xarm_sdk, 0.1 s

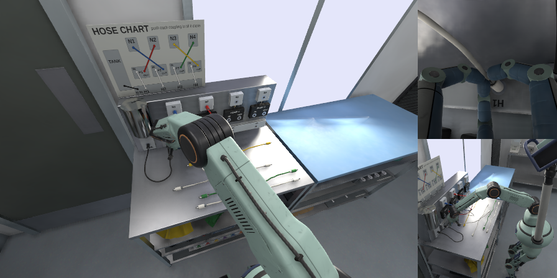R 670 178 43, 40 -31 -86, 79 60 15, 5, tips 0 -12 132, 14 1 132, -5 -3 132. Base. Head -15 45. Camera 47 188 696, 69 -18 -71, -26 -97 0
arm.set_servo_cartesian([669.8, 177.8, 43.3, 170.2, 28.8, 122.5])
arm.set_gripper_position(29)
arm.move_thumb(0.0, -12.1, 132.2)
arm.move_index(13.6, 0.6, 132.1)
arm.move_middle(-4.8, -3.1, 132.0)
base.move(0.0, 0.0, 0.0)
head.move(-15.0, 44.9)

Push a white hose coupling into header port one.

arm.set_servo_cartesian([679.2, 180.2, 45.9, 169.8, 29.0, 122.7])
arm.set_gripper_position(0)
arm.move_thumb(0.0, -4.6, 128.3)
arm.move_index(1.6, 0.5, 126.3)
arm.move_middle(5.0, -2.8, 125.4)
base.move(0.2, 0.1, 0.0)
head.move(-15.1, 44.9)
